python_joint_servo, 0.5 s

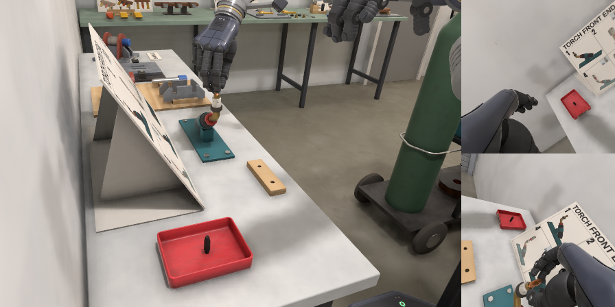R joints 62 85 -86 68 113 -60 -47, 587 -332 175, 6 6 -100, 70 70 9, 20, tips 15 29 124, 24 64 125, 6 64 125, -10 40 66, -21 39 59. L joints -44 75 22 88 -45 -116 -6, 520 31 360, 0 0 -100, -100 0 0, 96, tips 15 12 123, 21 -106 124, 4 -106 125, -13 -107 122, -28 -104 102. Torso joints 650. Base. Camera 812 355 421, -31 -81 -50, -94 33 5
right.servo_j([1.075, 1.487, -1.509, 1.180, 1.976, -1.044, -0.820])
right.gripper.move(0.020)
right.move_thumb(0.015, 0.029, 0.124)
right.move_index(0.024, 0.064, 0.125)
right.move_middle(0.006, 0.064, 0.125)
right.move_ring(-0.010, 0.040, 0.066)
right.move_little(-0.021, 0.039, 0.059)
left.servo_j([-0.764, 1.316, 0.390, 1.541, -0.788, -2.022, -0.104])
left.gripper.move(0.096)
left.move_thumb(0.015, 0.012, 0.123)
left.move_index(0.021, -0.106, 0.124)
left.move_middle(0.004, -0.106, 0.125)
left.move_ring(-0.013, -0.107, 0.122)
left.move_little(-0.028, -0.104, 0.102)
torso.move(0.650)
base.move(0.000, 0.000, 0.000)

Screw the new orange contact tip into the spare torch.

right.servo_j([0.924, 1.453, -1.422, 0.882, 2.080, -1.356, -1.269])
right.move_index(0.023, 0.065, 0.125)
left.servo_j([-0.768, 1.299, 0.394, 1.552, -0.784, -2.016, -0.103])
torso.move(0.655)
